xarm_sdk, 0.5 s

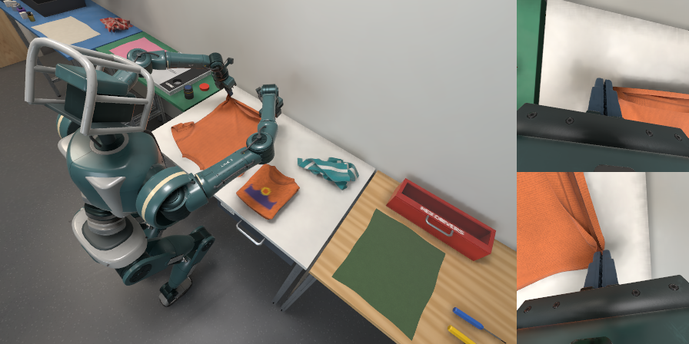R 677 -128 878, 36 5 -93, 93 -4 36, 2. L 680 147 879, 39 -4 -92, -5 -100 2, 2. Base. Camera -128 -610 1690, 51 33 -80, 63 -77 9
right.set_servo_cartesian([677.4, -128.4, 878.5, 158.7, -3.2, 89.1])
right.set_gripper_position(16)
left.set_servo_cartesian([680.2, 146.8, 879.0, 178.9, -23.0, -2.4])
left.set_gripper_position(14)
base.move(0.0, 0.0, 0.0)

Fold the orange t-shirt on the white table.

right.set_servo_cartesian([683.0, -132.5, 881.2, 159.1, -11.0, 71.0])
right.set_gripper_position(5)
left.set_servo_cartesian([682.2, 146.2, 881.5, 179.0, -23.0, -2.3])
left.set_gripper_position(4)
